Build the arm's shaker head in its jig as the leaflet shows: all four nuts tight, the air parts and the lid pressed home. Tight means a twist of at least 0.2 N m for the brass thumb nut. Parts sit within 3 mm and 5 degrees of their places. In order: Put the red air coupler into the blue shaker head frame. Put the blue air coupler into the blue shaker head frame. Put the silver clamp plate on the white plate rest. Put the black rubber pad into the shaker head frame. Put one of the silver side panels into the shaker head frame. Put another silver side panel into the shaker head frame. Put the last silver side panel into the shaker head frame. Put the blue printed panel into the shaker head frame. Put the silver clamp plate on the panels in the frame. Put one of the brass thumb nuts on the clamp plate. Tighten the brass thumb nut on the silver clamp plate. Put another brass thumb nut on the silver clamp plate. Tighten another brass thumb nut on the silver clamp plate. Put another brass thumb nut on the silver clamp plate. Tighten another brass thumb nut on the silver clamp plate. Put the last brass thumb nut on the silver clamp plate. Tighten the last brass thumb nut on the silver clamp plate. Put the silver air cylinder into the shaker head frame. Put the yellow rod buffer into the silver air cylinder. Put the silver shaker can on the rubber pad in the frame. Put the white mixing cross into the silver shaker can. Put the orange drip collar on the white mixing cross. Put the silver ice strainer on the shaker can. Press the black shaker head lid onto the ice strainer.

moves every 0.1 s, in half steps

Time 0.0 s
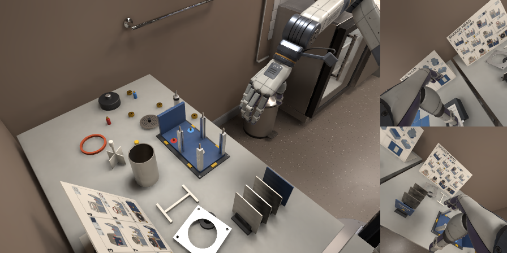C545 R550631391500600500422500437096t515488623i521606624m504606625r487607622l472604602e626579465 L581616293500600500578500563096t515512623i521394624m504394625r487393622l472396602e658583250

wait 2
Li501500500r500511501l500502501
Li502500500m501500500r500542494l502524507
Li502500500m502500500r502563467l506554496
Lr503551448l507561468
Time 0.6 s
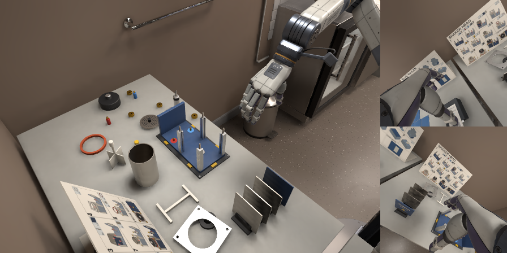C545 R550631391500600500422500437096t515488623i521606624m504606625r487607622l472604602e626579465 L581616293500600500578500563096t515512623i523395624m505394625r488437614l474423609e658583250

Ll504538454
Ll502511463
Ll500500484
Lr500500495l501499495
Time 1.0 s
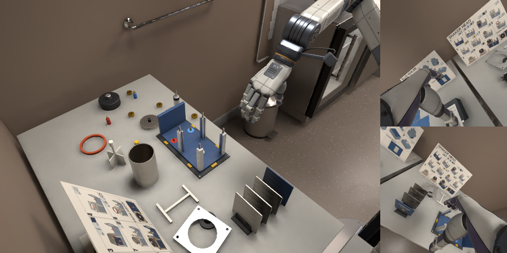C545 R550631391500600500422500437096t515488623i521606624m504606625r487607622l472604602e626579465 L581616293500600500578500563096t515512623i523394624m506394625r490460571l479461562e658583250

Ll500500498
Ri501500500r500489501l500498501 Lr500500498
Ri502500500m501500500r500458494l502476507 Lr500499499
Ri502500500m502500500r502437467l506446496
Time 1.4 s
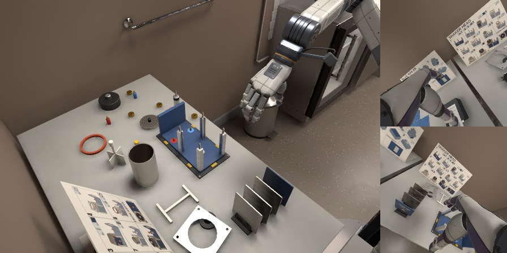C545 R550631391500600500422500437096t515488623i522605624m504606625r487590622l472598605e626579465 L581616293500600500578500563096t515512623i523394624m506394625r490460567l479461560e658583250

Rm502500500r503449447l507439468
Rr502476456l505461455
Rl501489465
Rr500500496l500501484
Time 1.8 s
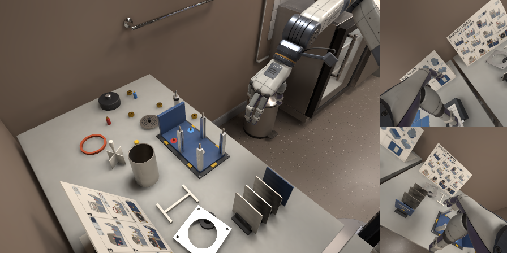C545 R550631391500600500422500437096t515488623i523606624m506606625r490539572l479538570e626579465 L581616293500600500578500563096t515512623i523394624m506394625r490459566l479461560e658583250

Rr500500498l500501494
R500496500r500501496l501500497 L500496500
R500484500e500484500 L500482500e500484500
R500466500r500500498e500466500 L500466500e500466500
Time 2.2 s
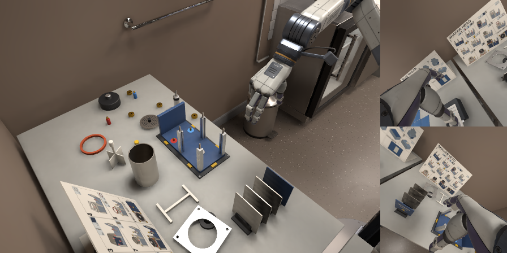C545 R550630391500600500422500437096t515488623i523606624m506606625r490540567l479539560e626579465 L581614293500600500578500563096t515512623i523394624m506394625r490459566l479461560e658582250

R500450500r500500499e500454500 L500450500e500452500
R500444500e500452500 L502446500e500450502
R500446500e500454500 L500446500e500450502
R500454500e500456500 L500452500e500454500
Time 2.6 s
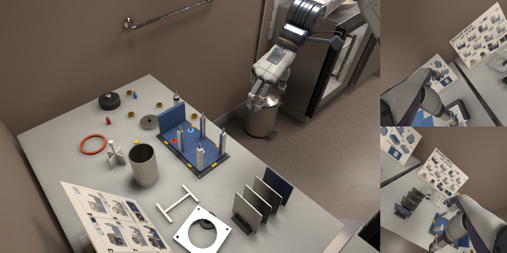C545 R550619391500600500422500437096t515488623i523606624m506606625r490540566l479539560e626569465 L581604293500600500578500563096t515512623i523394624m506394625r490459566l479461560e658572250

R500456500e500456500 L500456500e500456500
R500458500e500456500 L500458500e500456500
R500458500e500456500 L500458500e500456500
R500464500e500456500 L500464500e500460498
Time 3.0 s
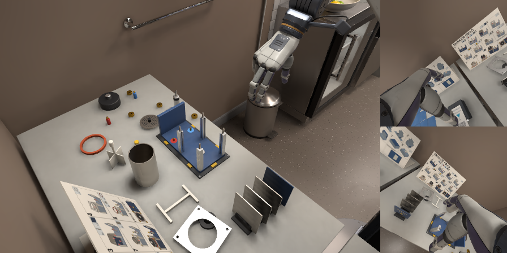C545 R550612391500600500422500437096t515488623i523606624m506606625r490540566l479539560e626560465 L581596293500600500578500563096t515512623i523394624m506394625r490459566l479461560e658563250

R500478500e500464500 L500478500e499470496
hold
hold
hold
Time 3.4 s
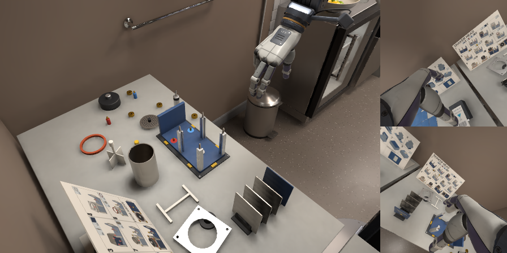C545 R550608391500600500422500437096t515488623i523606624m506606625r490540566l479539560e626556465 L581592293500600500578500563096t515512623i523394624m506394625r490459566l479461560e658559250

hold
hold
hold
B500496500
B500489501
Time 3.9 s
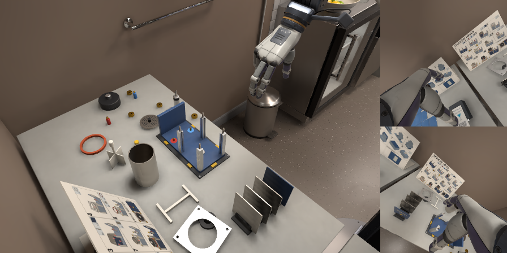C545 R550607391500600500422500437096t515488623i523606624m506606625r490540566l479539560e626556465 L581592294500600500578500563096t515512623i523394624m506394625r490459566l479461560e658559250

B500481501
B500473501
B500466502
B500459503
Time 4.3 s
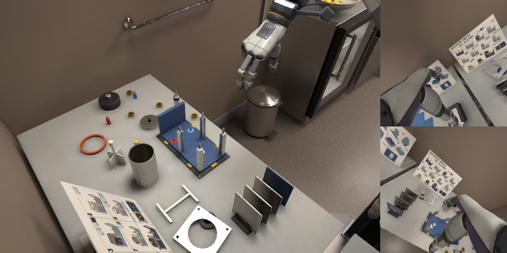C545 R543608398500600500422500437096t515488623i523606624m506606625r490540566l479539560e619556473 L575592301500600500578500563096t515512623i523394624m506394625r490459566l479461560e652559258

B500454503
B500448503
B499443503
B499438503
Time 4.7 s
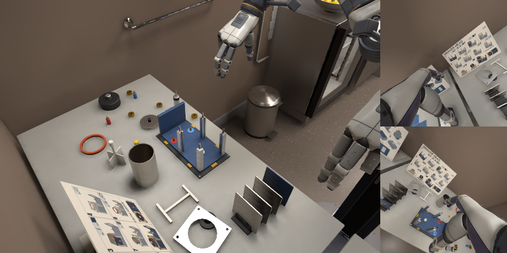C545 R527608416500600500423500436096t515488623i523606624m506606625r490540566l479539560e605556489 L560592319500600500577500564096t515512623i523394624m506394625r490459566l479461560e639559275

B499434503
B499431504
B499428504
B499426504
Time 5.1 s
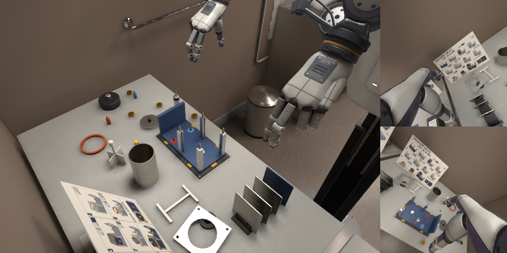C545 R508608438500600500424500435096t515488623i523606624m506606625r490540566l479539560e585556511 L542592341500600500576500565096t515512623i523394624m506394625r490459566l479461560e622559297

B498426504
B498426504
B498427504
B498428504
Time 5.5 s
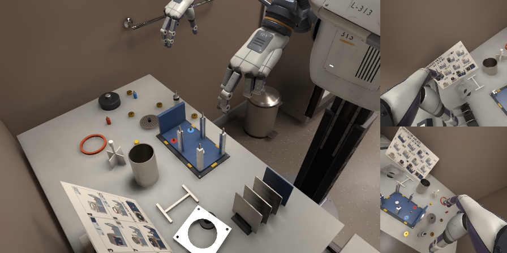C545 R488608461500600500425500434096t515488623i523606624m506606625r490540566l479539560e564556535 L523592365500600500576500566096t515512623i523394624m506394625r490459566l479461560e604559321

B498431504
B497434504
B497438504
B498442503
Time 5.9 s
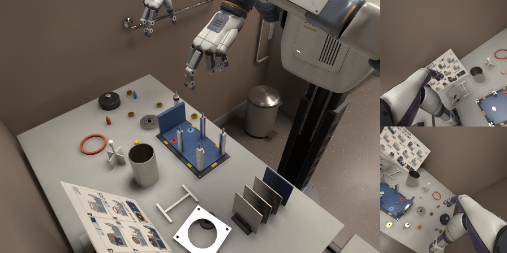C545 R470608481500600500425500434096t515488623i523606624m506606625r490540566l479539560e545556556 L506592385500600500575500566096t515512623i523394624m506394625r490459566l479461560e587559343

B498447503
B497453503
B497459502
B498466502
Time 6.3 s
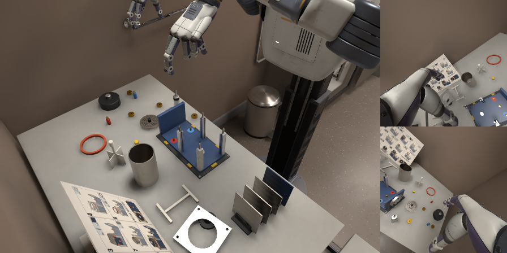C545 R459608494500600500426500433096t515488623i523606624m506606625r490540566l479539560e531556572 L495592398500600500574500567096t515512623i523394624m506394625r490459566l479461560e575559359

B499473502
B499480501
B499487500
hold
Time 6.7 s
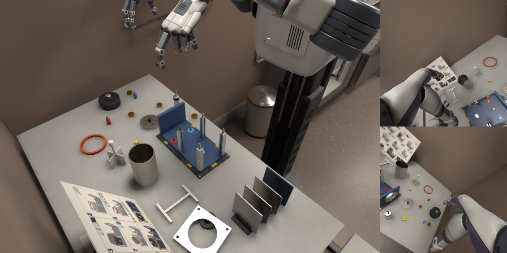C545 R453608500500600500426500433096t515488623i523606624m506606625r490540566l479539560e525556578 L490592405500600500574500567096t515512623i523394624m506394625r490459566l479461560e570559366

hold
hold
hold
hold
